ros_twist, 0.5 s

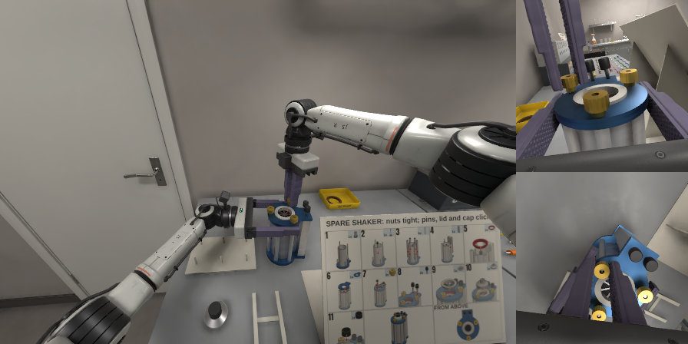R 589 -124 200, 0 0 -100, -93 -37 0, 20. L 552 -122 164, -4 -100 0, -100 4 0, 100. Base. Camera 160 -4 536, 88 -4 -48, -4 -100 0

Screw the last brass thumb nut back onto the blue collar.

right_twist: {linear: {x: -0.001, y: -0.001, z: -0.002}, angular: {x: -0.01, y: 0.02, z: -2.08}}
right_gripper: {position: 0.010}
left_twist: {linear: {x: 0.000, y: 0.000, z: 0.000}, angular: {x: 0.00, y: 0.00, z: 0.00}}
left_gripper: {position: 0.091}
cmd_vel: {linear: {x: 0.000, y: 0.000}, angular: {z: 0.000}}
